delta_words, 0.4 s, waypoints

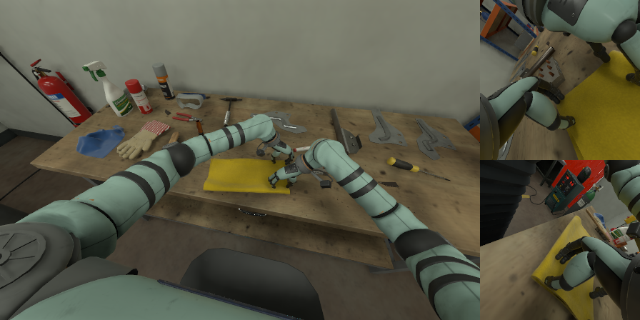R 147 525 300, -1 100 0, -100 -1 5, 37, tips 13 14 104, 18 64 105, 4 64 105. L 163 524 412, 0 100 0, -100 0 4, 37, tips 13 -15 104, 18 -64 105, 4 -64 105. Base. Head 12 48. Camera 702, -1 78 63, 100 1 0

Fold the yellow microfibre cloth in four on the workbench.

R left 1 down 9 tipaway 0 open 1t500500500i500500500m500500500 L right 1 down 8 tipaway 0 open 1t500500500i500500500m500500500 B500500500 E501500
